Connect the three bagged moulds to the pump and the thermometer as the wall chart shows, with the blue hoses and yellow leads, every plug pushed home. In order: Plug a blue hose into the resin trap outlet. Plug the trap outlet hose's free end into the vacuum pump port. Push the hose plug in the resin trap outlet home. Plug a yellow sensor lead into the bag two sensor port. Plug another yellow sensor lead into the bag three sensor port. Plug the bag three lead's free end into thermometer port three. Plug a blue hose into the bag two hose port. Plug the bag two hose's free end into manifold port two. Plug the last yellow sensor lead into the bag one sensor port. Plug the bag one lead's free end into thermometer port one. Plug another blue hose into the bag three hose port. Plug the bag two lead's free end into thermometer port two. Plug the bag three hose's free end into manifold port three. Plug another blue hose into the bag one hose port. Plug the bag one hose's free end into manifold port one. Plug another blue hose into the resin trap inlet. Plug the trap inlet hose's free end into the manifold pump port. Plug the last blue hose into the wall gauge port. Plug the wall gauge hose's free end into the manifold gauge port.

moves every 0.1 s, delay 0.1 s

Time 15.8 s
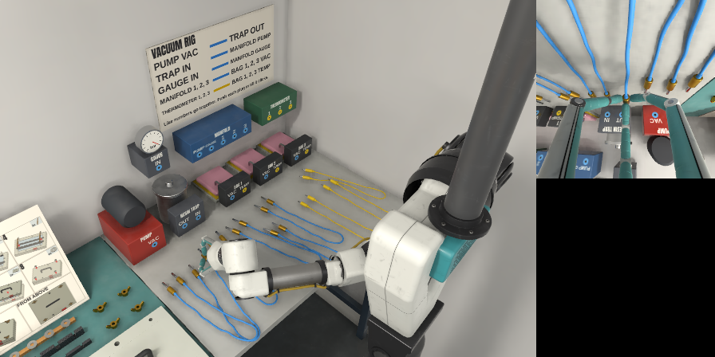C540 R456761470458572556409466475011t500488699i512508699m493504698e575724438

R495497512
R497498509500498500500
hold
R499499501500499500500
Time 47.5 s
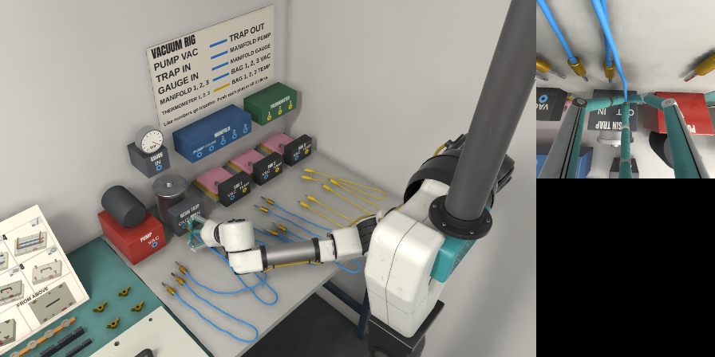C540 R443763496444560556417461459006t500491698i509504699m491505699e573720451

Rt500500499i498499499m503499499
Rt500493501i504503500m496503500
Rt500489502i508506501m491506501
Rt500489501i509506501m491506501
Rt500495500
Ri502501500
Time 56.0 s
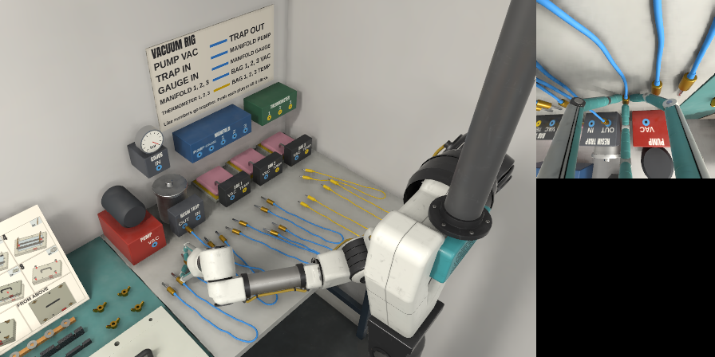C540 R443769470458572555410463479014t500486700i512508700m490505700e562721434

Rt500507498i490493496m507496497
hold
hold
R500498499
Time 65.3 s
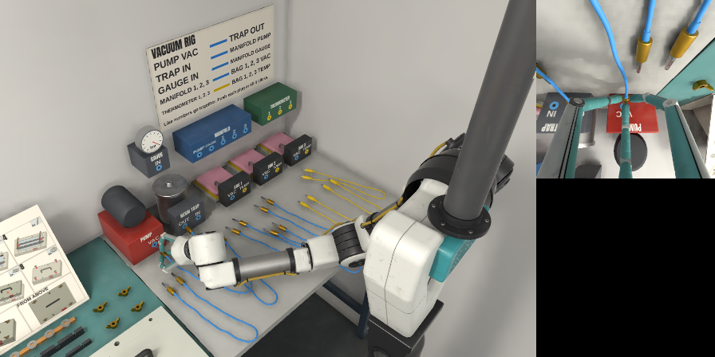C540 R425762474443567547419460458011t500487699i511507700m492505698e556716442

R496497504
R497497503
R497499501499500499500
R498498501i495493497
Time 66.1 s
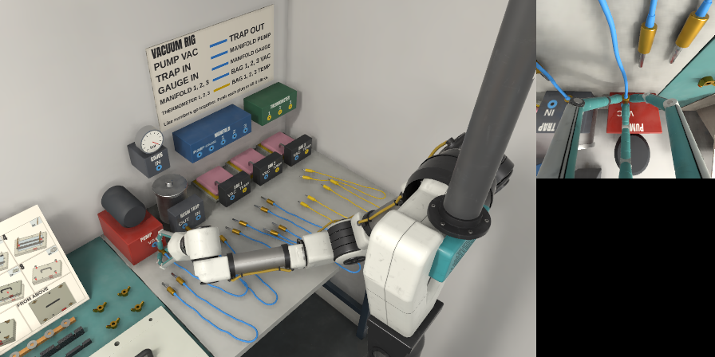C540 R424762477445569547417461459012t500487699i511507699m492505698e553715443

R496498503
R496499503
hold
R498499501
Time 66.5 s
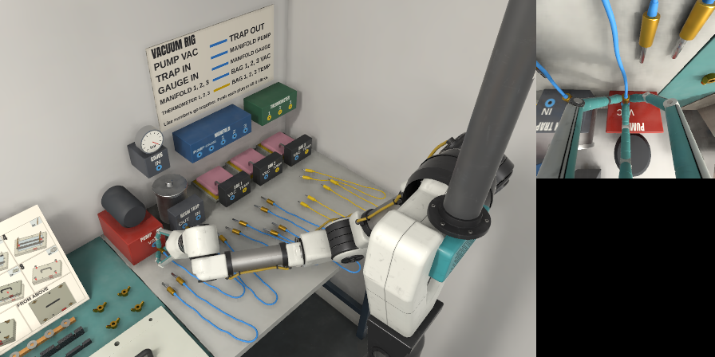C540 R422762478445569547417461459012t500487699i512507699m492505698e552714443

hold
Rt500507498i492493497m500498500
Ri491492497m501498500
Ri491492496
hold
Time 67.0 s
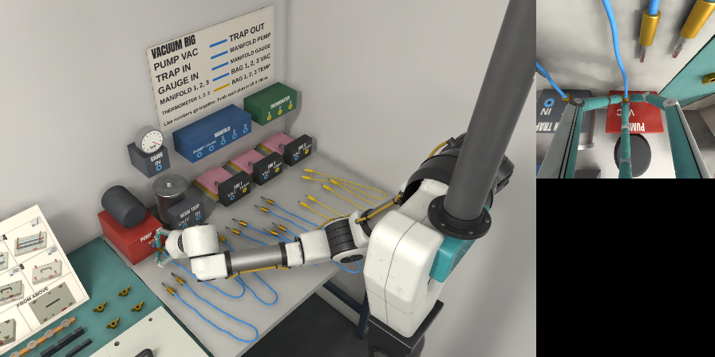C540 R422762478445569547417461459011t500487699i512507699m491504698e551713443

hold
R499499501t500511496i487489494m507495497
Rt500515495i482486492m512493495
R499500501t501516494i482486491
R499500501i481486491
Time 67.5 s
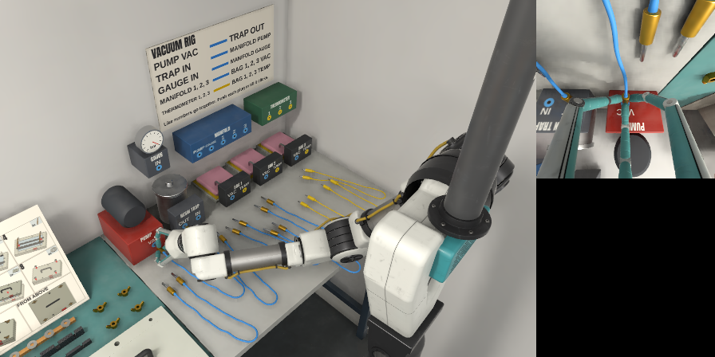C540 R422762478444569547417461459007t500488698i510507699m495502697e551713443

Rt500511496i483489492m510495495
hold
hold
R499501501
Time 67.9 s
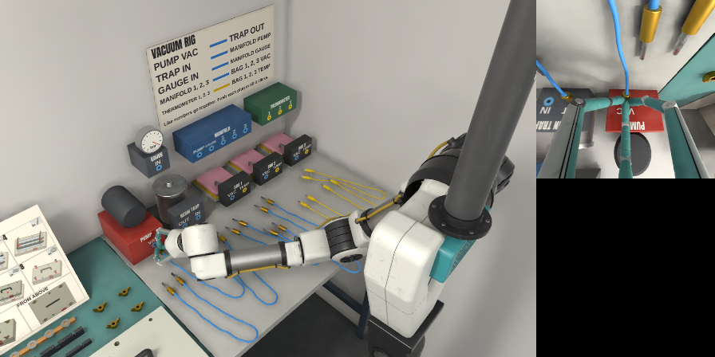C540 R422761479444569547418461459000t500491697i502508697m499500695e551713443

R498502501t500505499i497491498m502500500
Rt500501500i501494500m498502502
R499502501t500496502i507497502m494505504
Rt500502500i499493500m502501501
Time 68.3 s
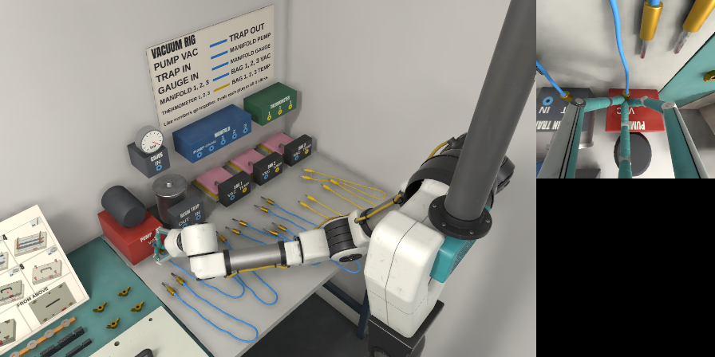C540 R421761479444569547418461459001t500490698i502508697m497500696e551713443

Rt500509497i491488495m511496496
Rt500512495i486487493m515492493
Rt500509497i488488494m511495495
Rt500507498i491489495m508496497
Rt500500499i500494499m498502500
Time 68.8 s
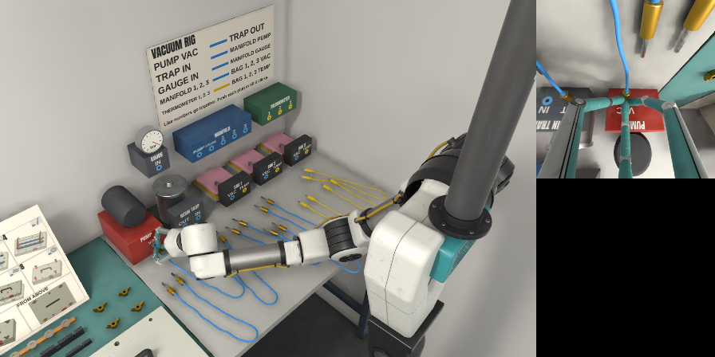C540 R421761479444569547418461459000t500491697i504508698m498500696e551713443

Rt500492501i510500501m488508502
Rt500489502i514502502m485510503
Rt500490503i514502502
Rt500496501i509501501
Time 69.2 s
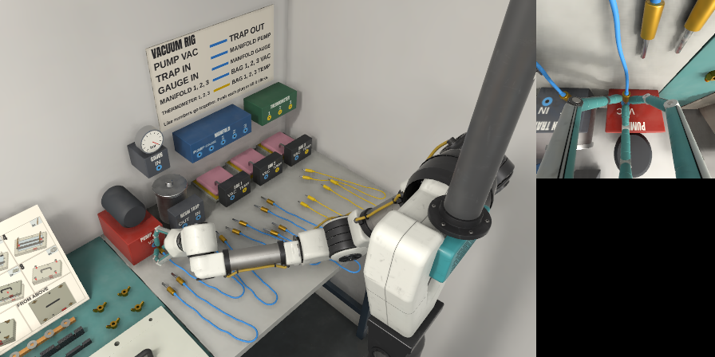C540 R421762479444569547418461459018t500483698i512509699m488507698e551713443

R501499498501501501500i502501500
R501500497502501502500t500501500i499500500
R502501496504502504500i498500500
R503502494506502506500
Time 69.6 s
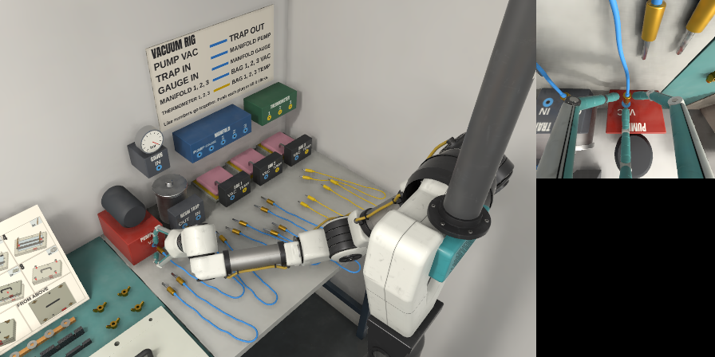C540 R421762479444568548417461459028t500480700i519510700m483510699e551713443

R504503494508503507500i499500500
R504504493508503508500
R503503493508503507500
R502502493506502506500
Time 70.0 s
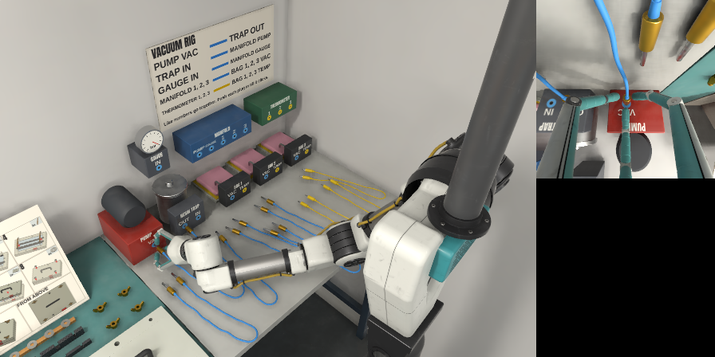C540 R422763478441560554419458459027t500480700i517510700m483510699e553715441

hold
R501500497
R501499498501500501500
hold
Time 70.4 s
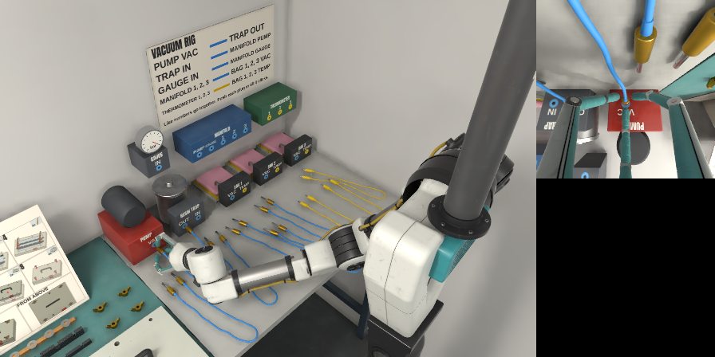C540 R422763477440554558420456458027t500480700i517510700m483510699e554716439

hold
hold
R500499499
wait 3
Rt500506500i496497500m504498500
hold
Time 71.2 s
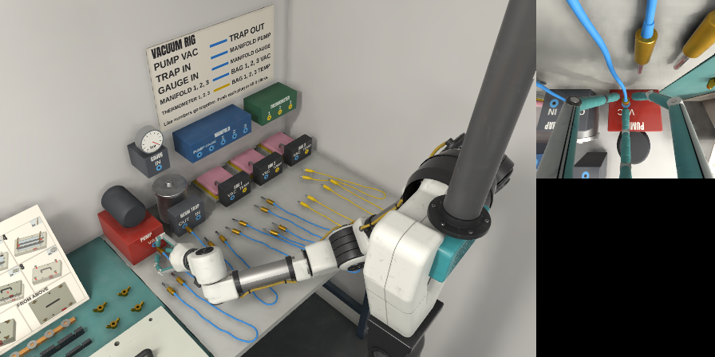C540 R423764477439554558421456458027t500481700i517510700m483510699e555716439

Rt500506500i496497500m504498500
Rt500506500i495498500m504498500
Ri495498500m504498500
Rt500500499i500500499m504497500
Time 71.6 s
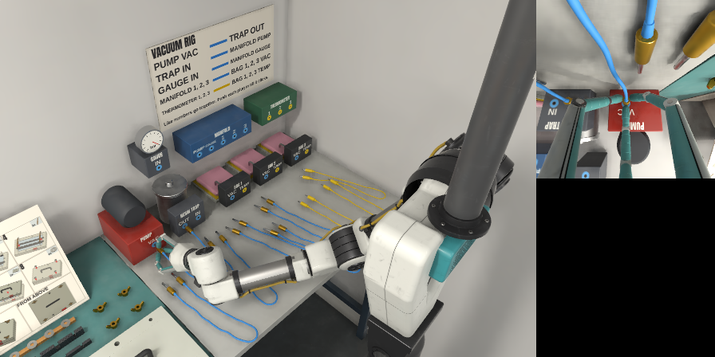C540 R423764477439554558421456458014t500488700i513507700m488508699e555716439

Rt500507497i492495496m506496497
Rt500514495i484490493m513492494
Rm513492494
hold
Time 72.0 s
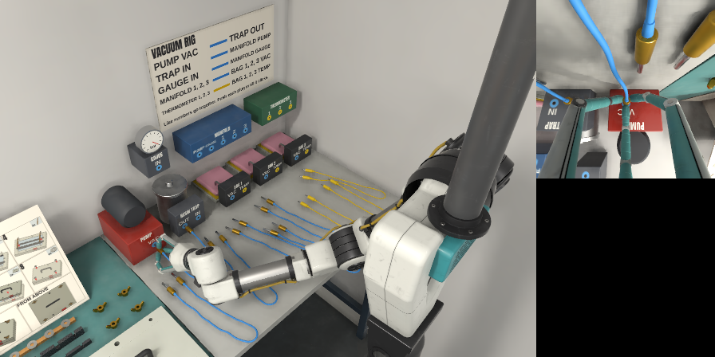C540 R423763477439554558421456458012t500490699i512507699m490506699e555716439

hold
R499499500i485489494
R498499501m513493495
hold
Ri484489494m513493495
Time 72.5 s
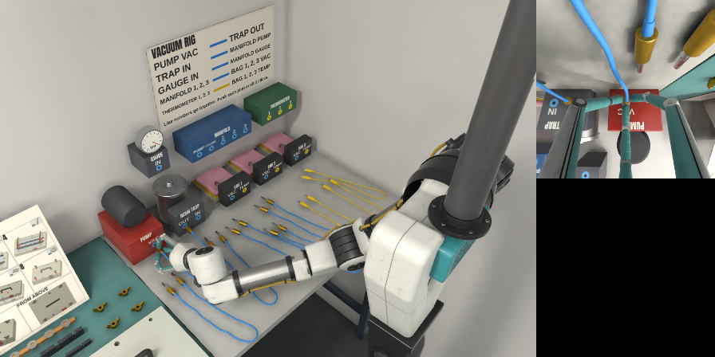C540 R422763477439554558421456458011t500490699i512507699m490506698e554716440

Rt500514495i481488492m515492494
Rt500516494i479487491m517491493
Ri478486490m518490492
hold
Rt500516494
R498500501
R497500502
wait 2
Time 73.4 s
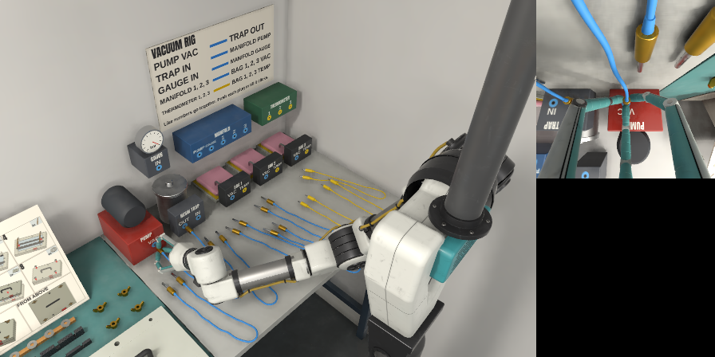C540 R422763477439554558421456458011t500490699i512507699m490506698e554716440

hold
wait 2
R498499501
hold
Ri478486490m518491493
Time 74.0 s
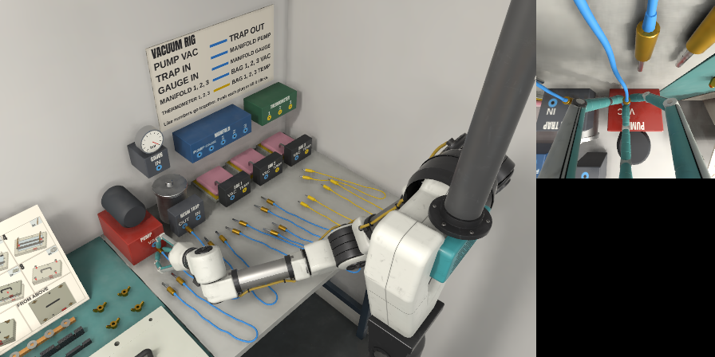C540 R422763478439554558421456458011t500490699i512507699m490506698e554716440

R498500501
hold
hold
hold
R498500500
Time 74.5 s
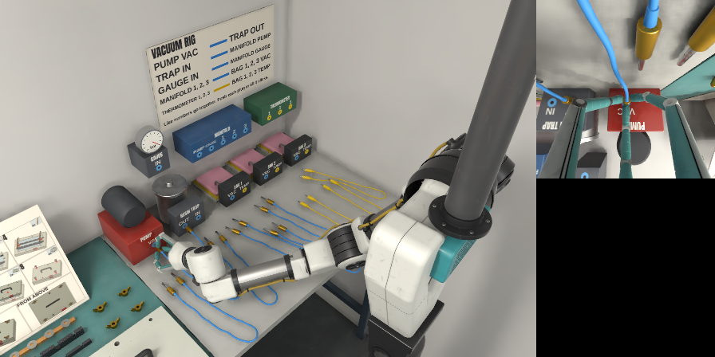C540 R421763478439554558421456458011t500490699i512507699m491506698e553715440

R498500501
hold
hold
R498500501
R497500502
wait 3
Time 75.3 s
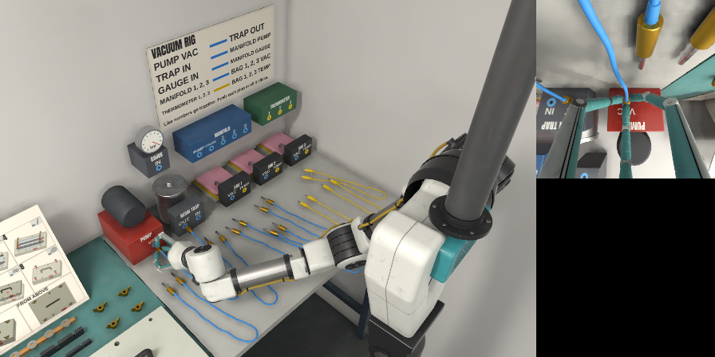C540 R421763479439554558421456458011t500490699i512506699m491506698e553715440

R497500502t501516494m517492494
hold
hold
R497500502
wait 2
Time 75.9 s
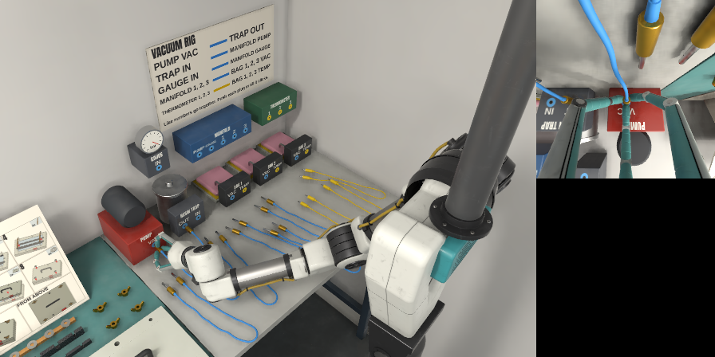C540 R421763479439554558421456458011t500490699i513506699m491506698e553715440

R497500503
R496500503
hold
hold
Rt501517494m515493495
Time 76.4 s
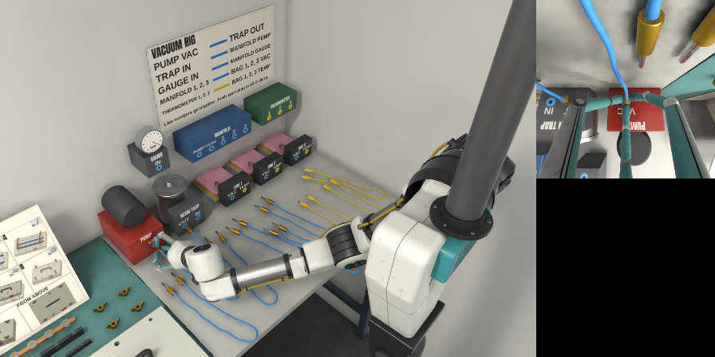C540 R421763479439554558421456458010t500489699i513505699m492506698e552715440

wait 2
R499501500t501517494i476488490m514492495
R501501499t501517494
R501501498t501517494
Rt501516494
Rt501516494
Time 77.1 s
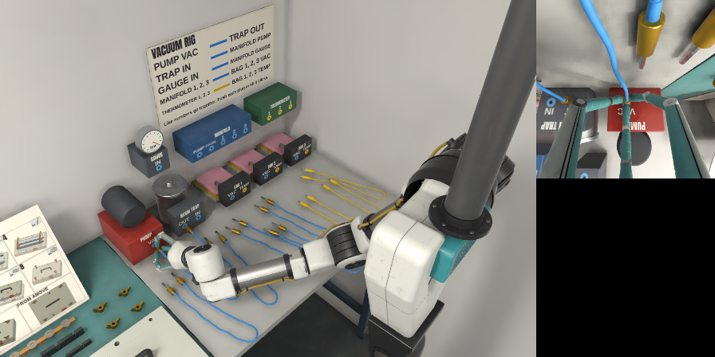C540 R421763479439554558421456458011t500490699i512506699m491507698e553715440

Rt501516494i477487489
R500500499t501516494
Rt501516494
R500500498t501516494
R501500497t501516494
Rt501516494i476487489
R501500497t501516494
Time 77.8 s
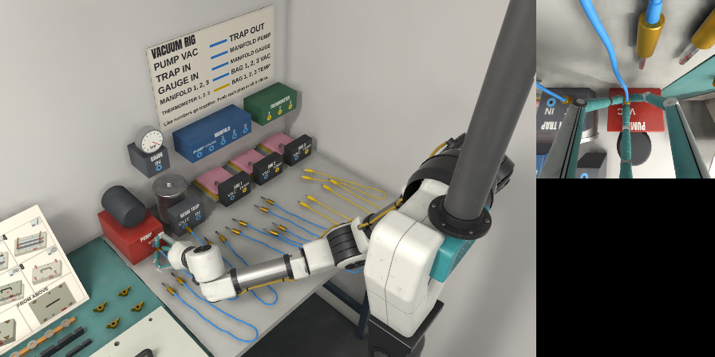C540 R421763479439554559421456458011t500490699i512507699m491507698e553715440

Rt501516494
R501500497t501516494i477486489
Rt501516494
Rt501516494
Rt501515494
Rt501515494
R502499496t501515494
Rt501515494
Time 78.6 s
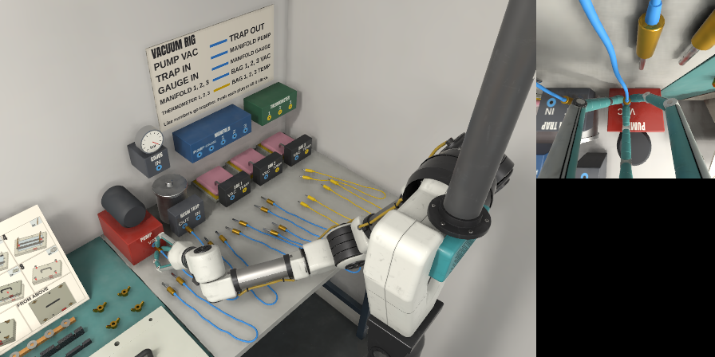C540 R421763479439553559421456458011t500490699i512507699m490507699e553715440

Rt501515494
Rt501515494i477485489
Rt501515494
Rt501515494
Rt501515494
Rt501515494
Rt501515494
R502500497t501515494
Rt501515494
Rt501515494
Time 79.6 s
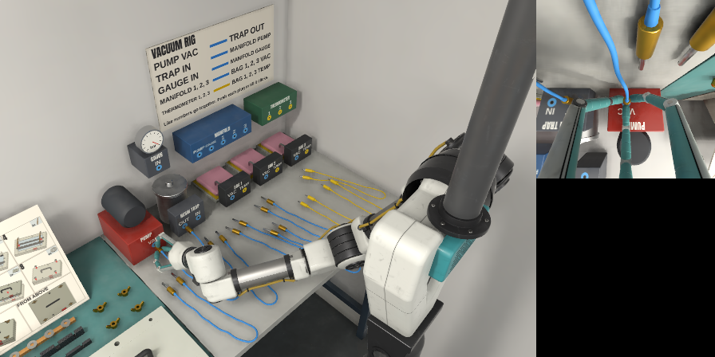C540 R421763478439554559421456458011t500490699i511507699m490507699e554716440

Rt501515495
Rt501515495i478484489m516492494
Rt501515495
Rt501511496i483488492m512494496
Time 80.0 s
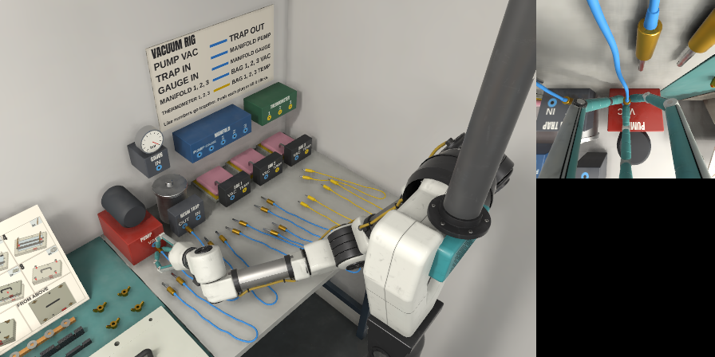C540 R422763478439553558421456458011t500490699i512507699m490507699e554716440

Rt500504499i494496498m504498499
Rt500499500i500501500m499500500
Rt500499500i501501500m499501500
R500499498t500498500i502500500m499501500
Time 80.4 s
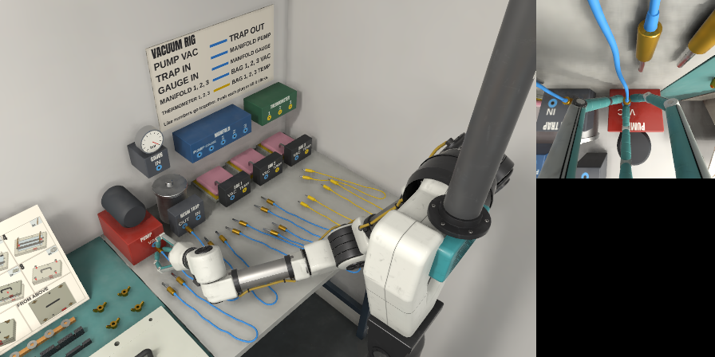C540 R422764478439554558421456458014t500489700i513509700m489507699e554716440

Rt500498500i502500500m499501500
Rt500494500i503501500m496502500
Rm495502500
Ri501500500m497501500
Rm500499500
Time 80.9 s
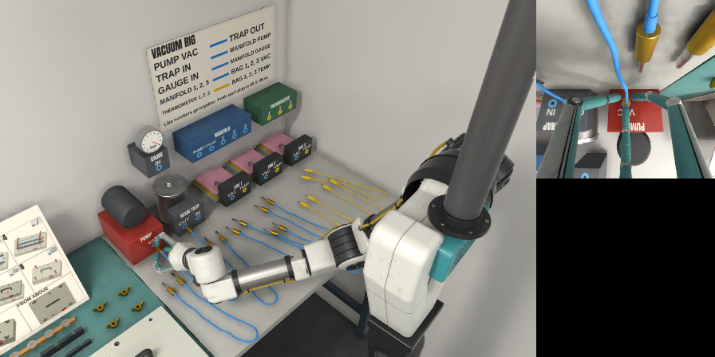C540 R422764478439554558421456458024t500482700i516510700m484510699e554716439

Rm501499500
R501498497
R502498496
R505498494
R506498493e504502502
R505498493
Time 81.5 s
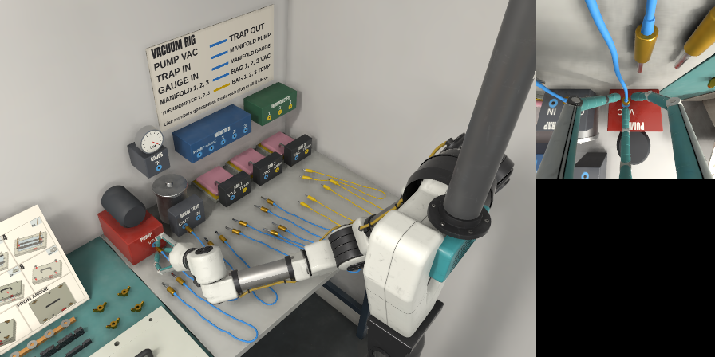C540 R422763477439554558421456458024t500482700i516509700m484509699e554716439

R504498495
hold
hold
hold
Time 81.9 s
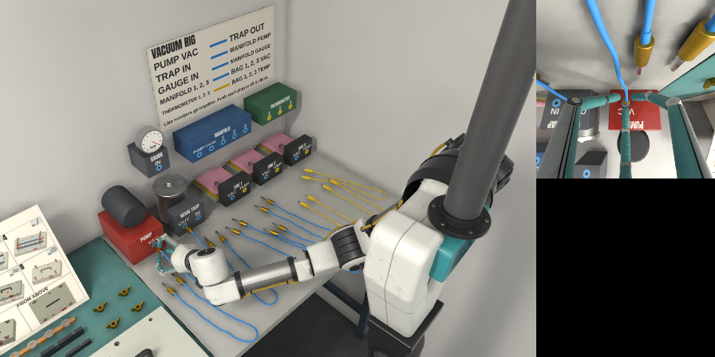C540 R424763476439554558421456458024t500482700i516509700m484509699e556717440

R500499498t500503500i497498500m502499501
Rt500505500i495497500m504498501
Rt500505500i495497500m504498500
Rt500505500i495497500m505497500
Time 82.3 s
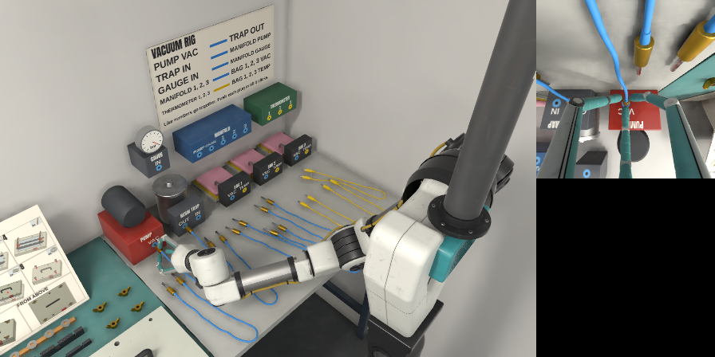C540 R424763476439554558421456458016t500486700i512507700m487508700e556717440

Rt500505500i495497500m505497500
Rt500505500i495497500m505497500
Rt500502500i497499499m503498499
Rt500507497i489494495m511494495
hold
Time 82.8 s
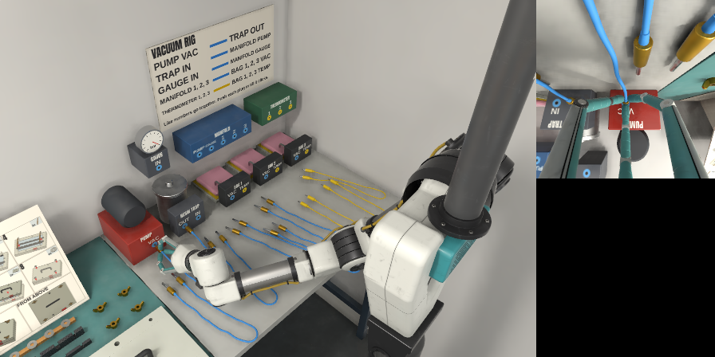C540 R424763476439554558421456458006t500491700i508505700m491505700e556717440

Rt500508497i489494496m511494496
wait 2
R499499501t500509497i488493495m512493495
R497499502t500510497i486492495m513492495
Rt500511496i485492494m515492494
R497499502t500508497i489494496m510494496
Rt500509497i488494495m511494496
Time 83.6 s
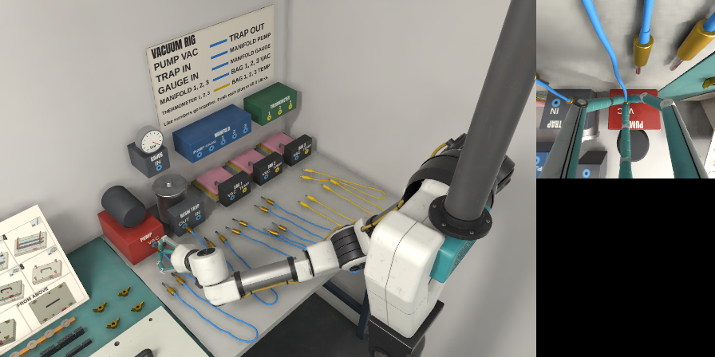C540 R424763476439554558421456458006t500491699i508504700m492505699e556717440

Rt500508498i489495496m510494497
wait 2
R497500504
R495500505
hold
R495500505
